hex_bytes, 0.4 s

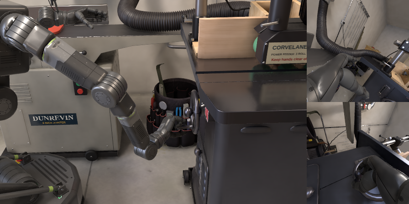R 109 805 1187, 85 35 38, -2 -71 71, 21, tips 15 22 124, 15 72 125, 6 43 75, -10 40 66, -22 39 60. L -256 424 1482, 89 32 -33, -41 22 -88, 96, tips 15 12 123, 21 -106 124, 4 -106 125, -13 -107 122, -28 -104 102. Camera 1368, -1 50 87, 100 2 0

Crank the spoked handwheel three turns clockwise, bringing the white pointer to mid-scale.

7DA801843800800800C7F7FF81C8008017EB800800800800800800800800800800800800800800800800000800800800800800800800800800800800800800800800
